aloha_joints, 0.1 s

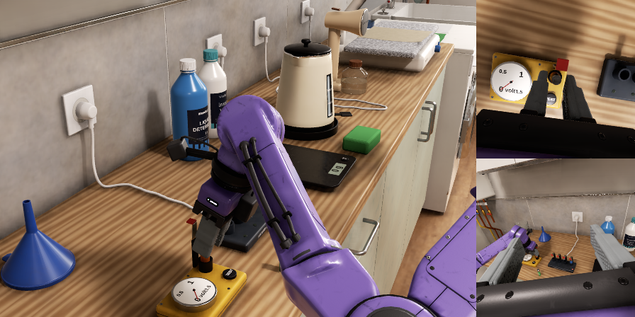R joints 139 44 80 127 64 11 61, 376 92 450, 33 94 -7, 94 -33 4, 94. L joints 135 126 60 123 19 118 3, 345 567 75, 24 24 -94, 70 -71 0, 24. Torso joints 743. Camera -328 744 528, 86 -29 -41, -32 -95 -1
[2.364, 2.191, 1.041, 2.148, 0.336, 2.063, 0.054, 0.26, 2.430, 0.777, 1.388, 2.217, 1.115, 0.188, 1.065, 1.00, 0.743]

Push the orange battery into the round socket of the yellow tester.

[2.311, 2.140, 1.192, 2.188, 0.351, 2.214, -0.001, 0.46, 2.430, 0.777, 1.388, 2.218, 1.115, 0.188, 1.065, 1.00, 0.743]
